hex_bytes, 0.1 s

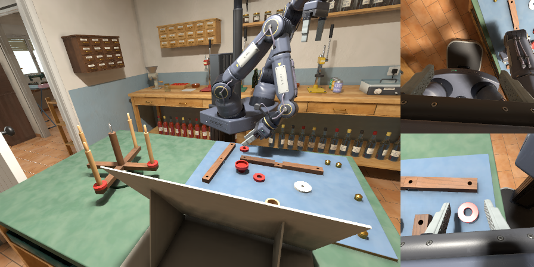R 185 398 760, -66 70 26, 37 0 93, 56. L 456 -10 840, 0 100 0, -79 0 -61, 110. Base. Camera 459, -3 42 91, 100 7 0

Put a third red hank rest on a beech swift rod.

7DC8008298008008007E3800800800800800800000800800800
